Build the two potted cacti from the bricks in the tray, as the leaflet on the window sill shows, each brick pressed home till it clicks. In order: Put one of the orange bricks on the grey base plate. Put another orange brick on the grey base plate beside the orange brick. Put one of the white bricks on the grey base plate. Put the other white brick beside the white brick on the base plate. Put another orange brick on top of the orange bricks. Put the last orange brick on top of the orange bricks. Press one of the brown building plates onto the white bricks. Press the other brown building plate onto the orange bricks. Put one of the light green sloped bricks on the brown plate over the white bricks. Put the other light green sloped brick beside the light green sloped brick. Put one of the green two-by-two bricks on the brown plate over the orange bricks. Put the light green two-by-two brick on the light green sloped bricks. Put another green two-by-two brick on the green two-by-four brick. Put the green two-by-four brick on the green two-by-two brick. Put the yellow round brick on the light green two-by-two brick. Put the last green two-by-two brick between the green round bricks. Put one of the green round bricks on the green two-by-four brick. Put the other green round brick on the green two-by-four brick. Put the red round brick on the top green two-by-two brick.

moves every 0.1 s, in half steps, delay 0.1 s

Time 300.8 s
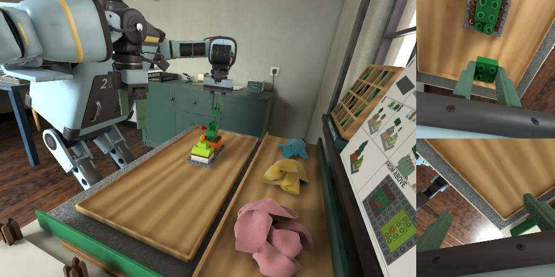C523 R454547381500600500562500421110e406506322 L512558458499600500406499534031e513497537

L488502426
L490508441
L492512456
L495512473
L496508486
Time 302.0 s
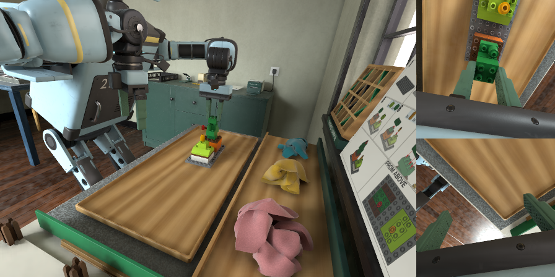C523 R454547381500600500562500421110e406506322 L509561440500600500406500534031e515500517

L500502500
L500502500
L500504500
L501504502
L500504500
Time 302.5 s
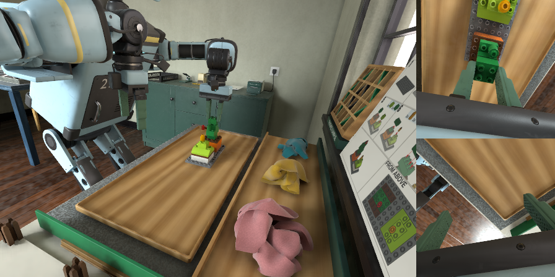C523 R454547381500600500562500421110e406506322 L509562441500600500406500534031e515500518

L498502501
hold
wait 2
L500504500
L500510500
L500512500
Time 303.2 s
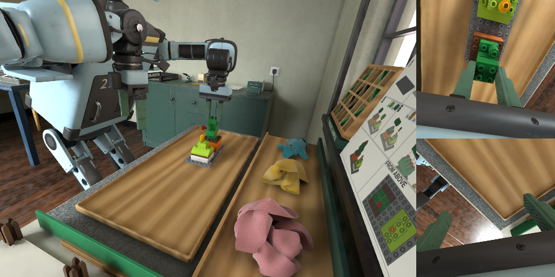C523 R454547381500600500562500421110e406506322 L509562441500600500406500534031e515500518

L500514500
L500514500
L500512500
L500514500500500500500
L500516500
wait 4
L503502501
L501502502
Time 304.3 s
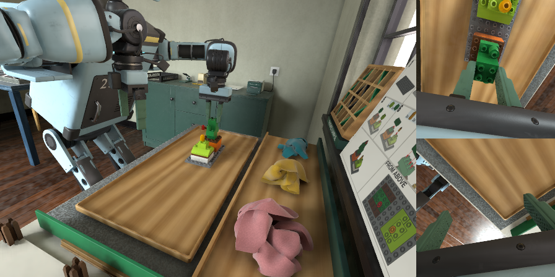C523 R453547381500600500562500421110e406506322 L509563441500600500406500534031e515501518

hold
L500502500500500500514
L500502500500500500509
hold
hold
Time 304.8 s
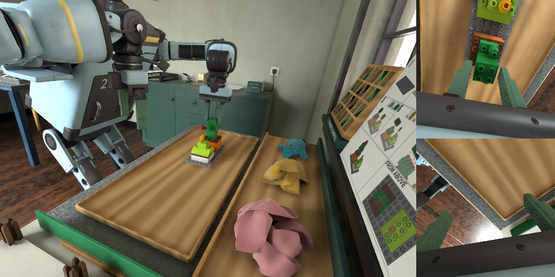C523 R454547381500600500562500421110e406506322 L509563441500600500406500534040e515501518

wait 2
L500490500
L500478500
L499470503
L497468511
L496476537
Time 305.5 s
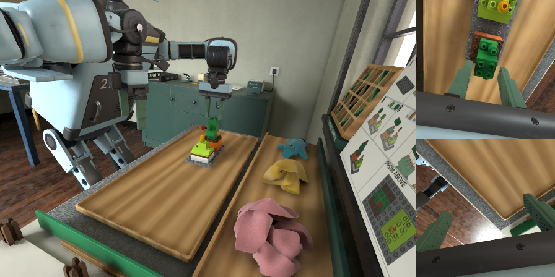C523 R454547381500600500562500421110e406506322 L509559441500600500406500534040e515499518

L494488564500500500486
L491502580e494496576
L490512581
L489520572
L490526562
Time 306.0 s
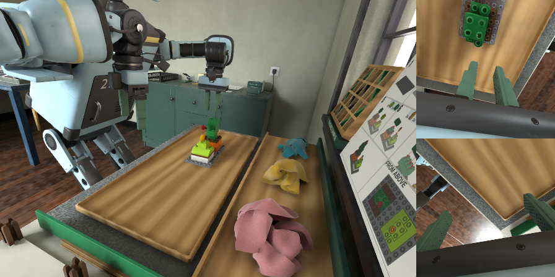C523 R454547381500600500562500421110e406506322 L507557458500600499406501534026e513498535

L490532554
L491532552
L491528552501502502500
L492528553
L493528551
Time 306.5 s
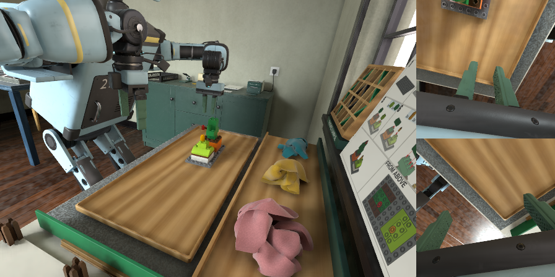C523 R454547381500600500562500421110e406506322 L504564472500600499406500534026e509503550

L490528550e478506545
L488530551
L488532551
L487534549502502499500
L490534546
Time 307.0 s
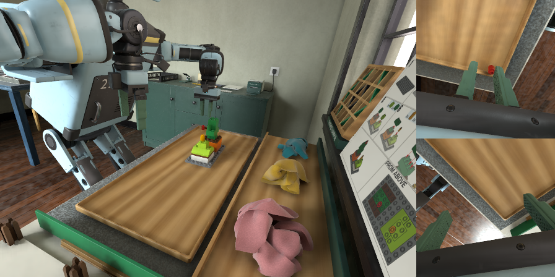C523 R454547381500600500562500421110e406506322 L501573488499600500406500535026e502506564

L490534534
L494532522
L497528511
L500526504
L499520503
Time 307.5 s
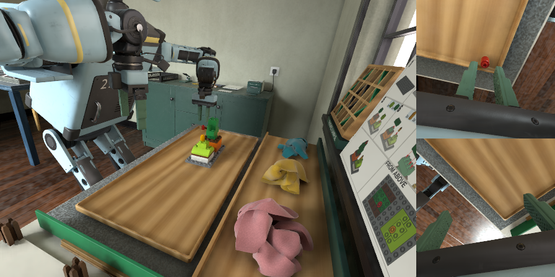C523 R454547381500600500562500421110e406506322 L499582496500600500407500536026e497510571

L500514500
hold
L500502500
hold
hold
L501502502498502501500
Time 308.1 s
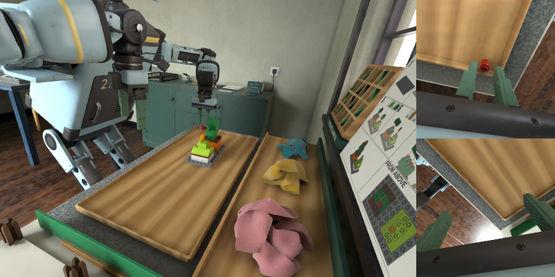C523 R454547381500600500562500421110e406506322 L499585496500600500407500536026e497511571

L502506503
L502510503
L501512502
L500512500
L500510500
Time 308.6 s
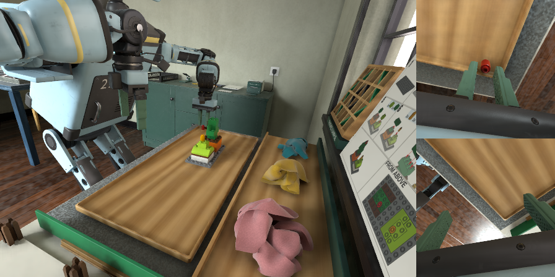C523 R454547381500600500562500421110e406506322 L499587497500600500407500537026e497512571

L500510500
L499510498
L499510498
L502508499
hold
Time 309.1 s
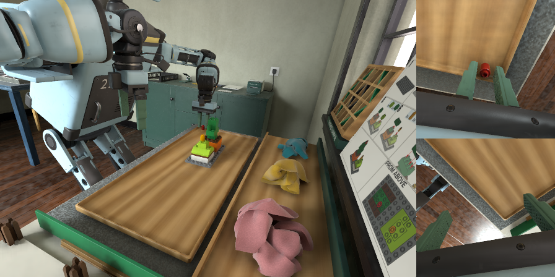C523 R454547381500600500562500421110e406506322 L499591496499600500407500537026e497513571

hold
L500500500500500500474
hold
hold
hold
